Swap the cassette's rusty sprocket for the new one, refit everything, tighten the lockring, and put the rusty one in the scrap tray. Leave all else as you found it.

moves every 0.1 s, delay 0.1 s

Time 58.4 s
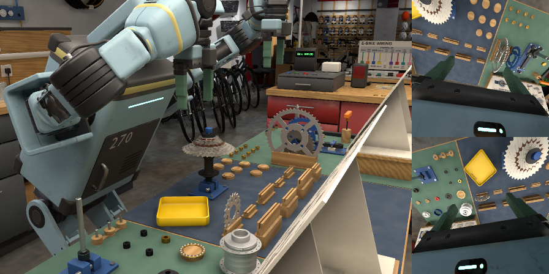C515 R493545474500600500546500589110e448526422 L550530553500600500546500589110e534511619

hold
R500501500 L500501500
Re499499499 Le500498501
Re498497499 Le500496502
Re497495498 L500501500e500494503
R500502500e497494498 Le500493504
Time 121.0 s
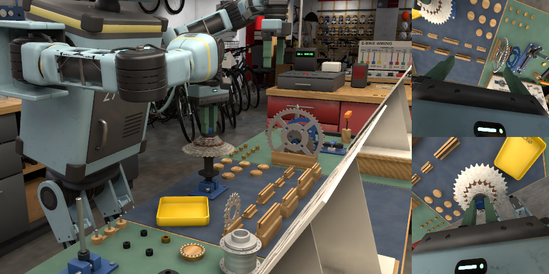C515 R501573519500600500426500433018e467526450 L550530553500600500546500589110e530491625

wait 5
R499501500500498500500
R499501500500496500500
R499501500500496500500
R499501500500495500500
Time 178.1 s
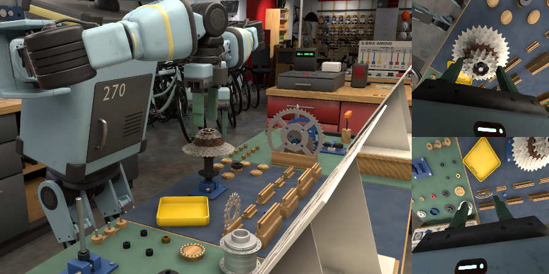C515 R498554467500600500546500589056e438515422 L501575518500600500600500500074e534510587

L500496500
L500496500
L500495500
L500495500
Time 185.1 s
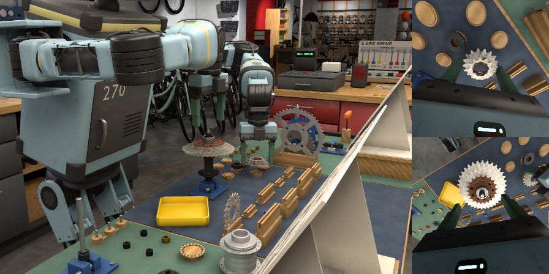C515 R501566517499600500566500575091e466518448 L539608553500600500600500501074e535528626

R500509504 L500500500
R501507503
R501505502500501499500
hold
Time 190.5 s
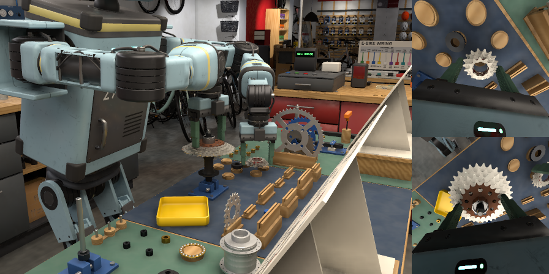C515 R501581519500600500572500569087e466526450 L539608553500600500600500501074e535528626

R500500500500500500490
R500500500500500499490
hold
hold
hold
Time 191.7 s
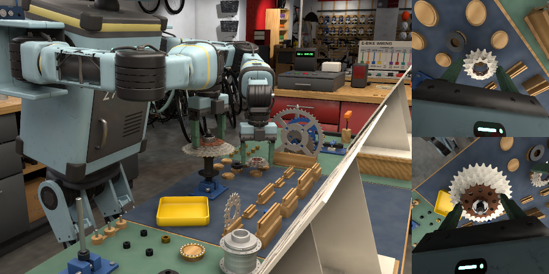C515 R501580519500600500572500569086e466526450 L539608553500600500600500501074e535528626

R500497500
R500497500
R500497500
R501497500
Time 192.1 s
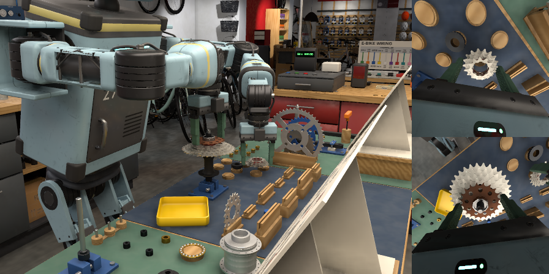C515 R501579519500600500572500569086e466525450 L539608553500600500600500501074e535528626

R501496500
R500496499
R500496499500500500500
R500496499
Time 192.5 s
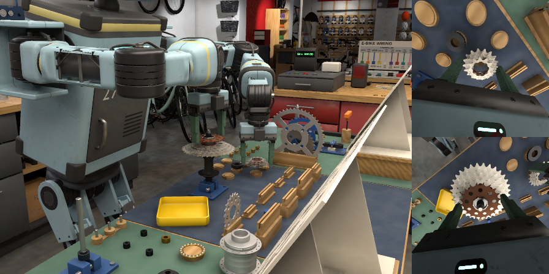C515 R501577519500600500572500569086e466524450 L539608553500600500600500501074e535528626

R500496499
R500496499
R500496499
R500495500
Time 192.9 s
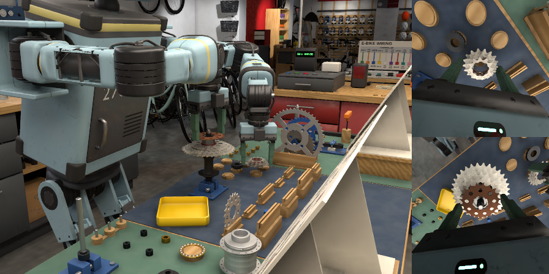C515 R501576518500600500573500569086e466523449 L539608553500600500600500501074e535528626

R499495501
R499494501
R500494500
R500494500
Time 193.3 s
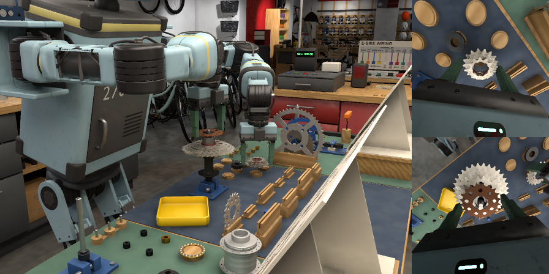C515 R500573518500600500573500569086e466522449 L539608553500600500600500501074e535528626

R500495500
R500494500
R500494499
R500494499
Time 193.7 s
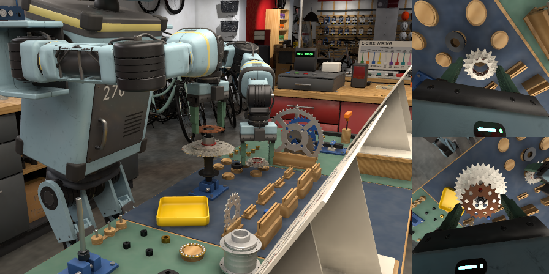C515 R501570518500600500573500569086e466520449 L539608553500600500600500501074e535528626

R500495500
R501495500
R501495500
hold
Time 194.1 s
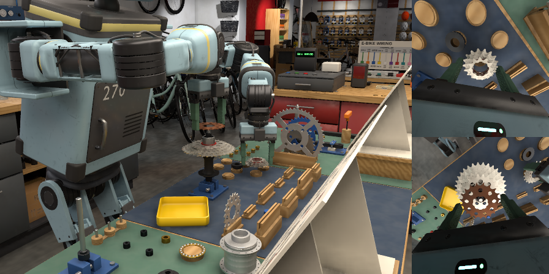C515 R501568518500600500573500569086e466519449 L539608553500600500600500501074e535528626

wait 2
R499500499
R498500496
R496501492
R495501489
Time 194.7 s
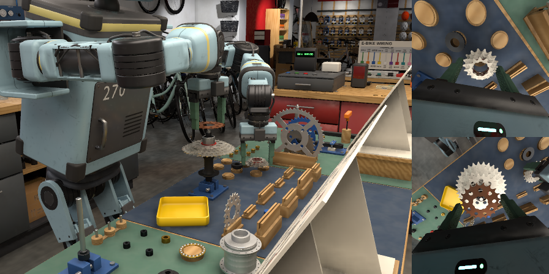C515 R500568517500600500572500569086e465519448 L539608553500600500600500501074e535528626

R494500484
R493499481
R491500477500499500500
R489501475
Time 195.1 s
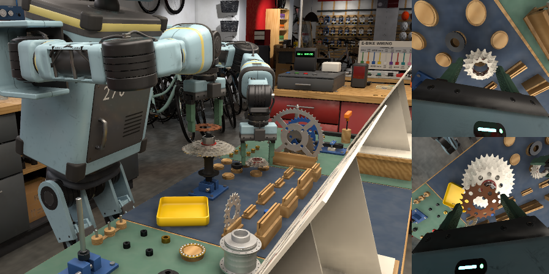C515 R498568511500600500572500569086e462520443 L539608553500600500600500501074e535528626

R488502473
R487502472500499501500
R487503471
R487506470500499500500
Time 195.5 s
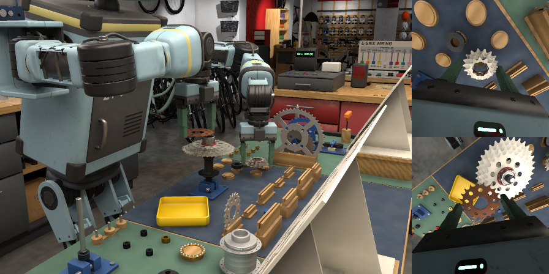C515 R492569497500600500571500570086e450521431 L539608553500600500600500501074e535528626

R486514469
R486522470499499500500
R490527477
R494529486500499500500
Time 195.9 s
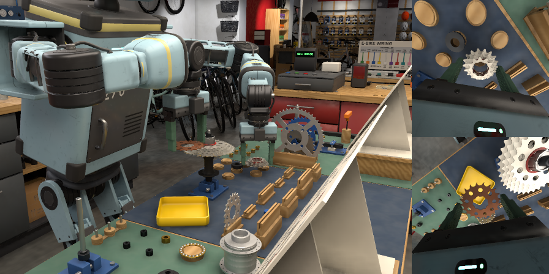C515 R486575486500600500570500571086e440525424 L539608553500600500600500501074e535528626

R496533493e491514496
R498537496500499500500
R500537497500499500500
R501535499500499500500
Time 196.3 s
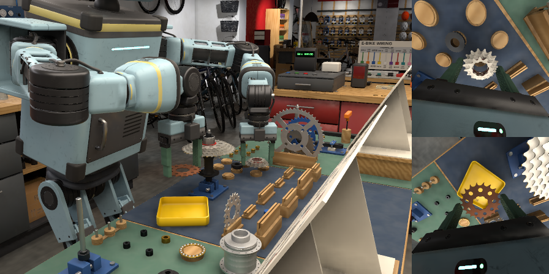C515 R484590481500600500569500572086e436531422 L539608553500600500600500501074e535528626

R500532500
R498528500500499500500
R498524500
R499520500
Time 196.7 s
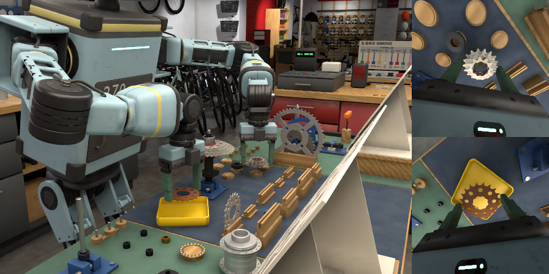C515 R484606481499600500568500573086e435540423 L539608553500600500600500501074e535528626

R499516501
R499513500
R500509500500499500500
R500505500
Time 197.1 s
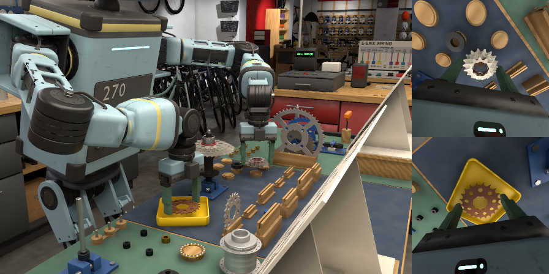C515 R484612481500600500568500573086e434543423 L539608553500600500600500501074e535528626

hold
hold
hold
R501500500
R501501500
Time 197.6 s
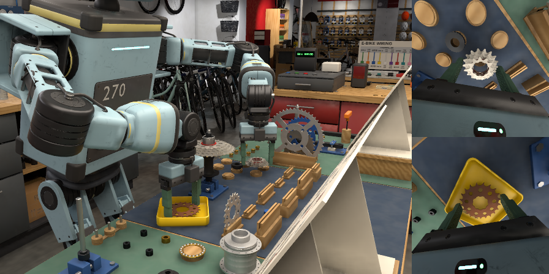C515 R484613481500600500567500574086e434544424 L539608553500600500600500501074e535528626

R501502500
R501503500
R501502500
R500501500
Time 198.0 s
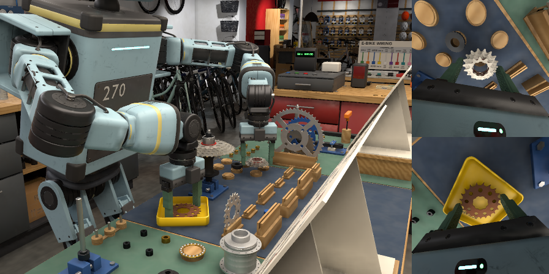C515 R484614481500600500567500574086e435544424 L539608553500600500600500501074e535528626

hold
R500501500
R500501500
R499501500
R499501500
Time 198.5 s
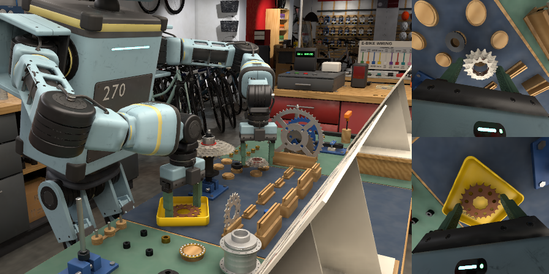C515 R484615481500600500567500574086e435544424 L539608553500600500600500501074e535528626

R499501499
R500501499
R500501500
R500502501
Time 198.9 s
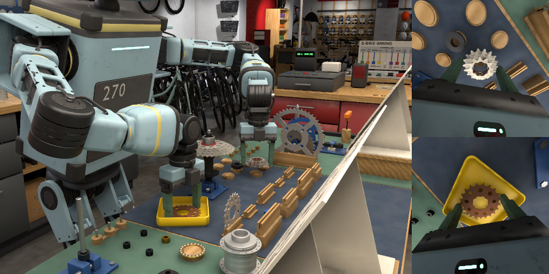C515 R484615481500600500567500574086e435544424 L539608553500600500600500501074e535528626

hold
R499501500
R499501500
hold
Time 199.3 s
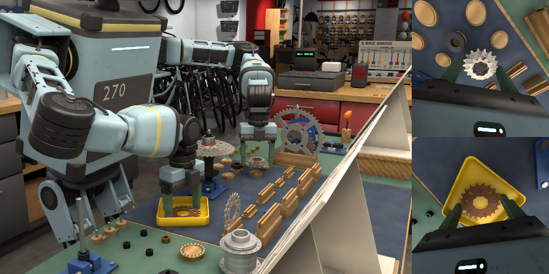C515 R484616481500600500567500574086e434545424 L539608553500600500600500501074e535528626

R500500500
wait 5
R500500500500500500514
R500500500500500500506
hold
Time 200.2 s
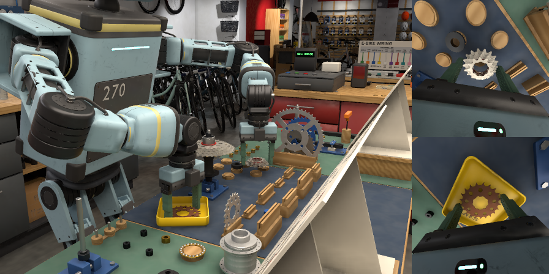C515 R484616481500600500567500574093e434545424 L539608553500600500600500501074e535528626

hold
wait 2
R500499500
R500495500
R500490500
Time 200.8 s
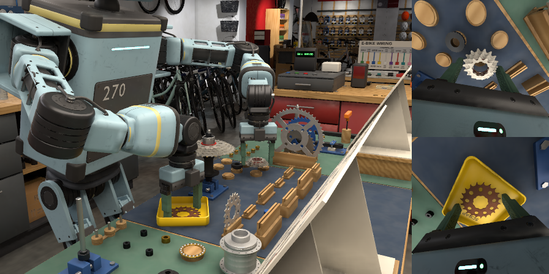C515 R484616481500600500567500574092e434544424 L539608553500600500600500501074e535528626

R500485499
R501480499
R501476499
R499477498
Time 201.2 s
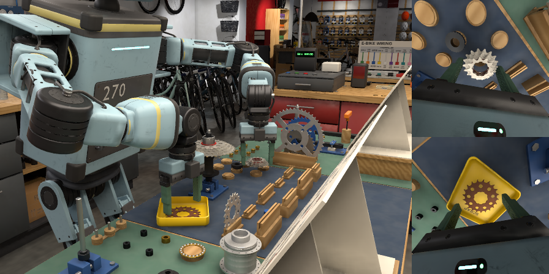C515 R484609481500600500567500574092e434542423 L539608553500600500600500501074e535528626

R499486498
hold
hold
R501500499499500499504
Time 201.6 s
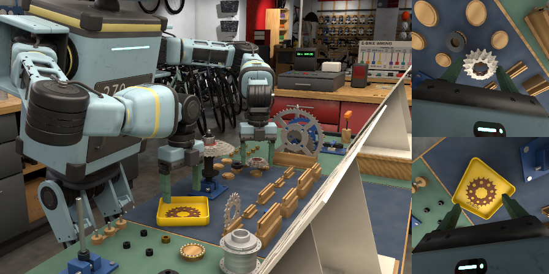C515 R484603480500600500567500574092e434539422 L539608553500600500600500501074e535528626

R505499496496499495500
R509497493494497492500
R510496491492497491500
R510496492492497490500
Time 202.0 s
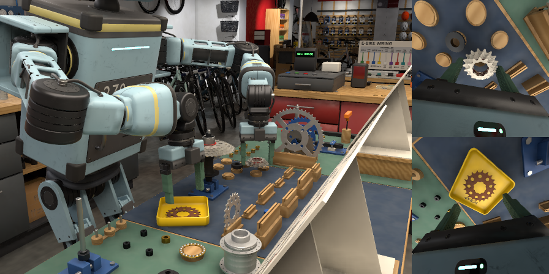C515 R487602478508599494565499576096e434538422 L539608553500600500600500501074e535528626

R510496493492496490500
R510496493492496490500
R511495492492497490500
R511495491492497490504
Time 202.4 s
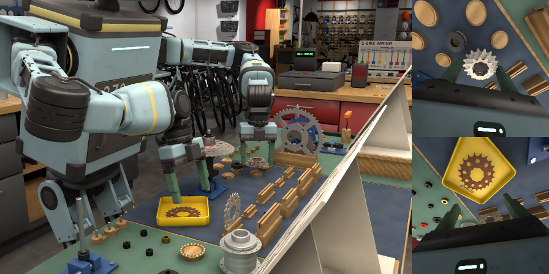C515 R492600474526595481561500579096e434537422 L539608553500600500600500501074e535528626

R511497492492497490500
R511499492493497489500
R511500493494497489500
R510500493493497489500
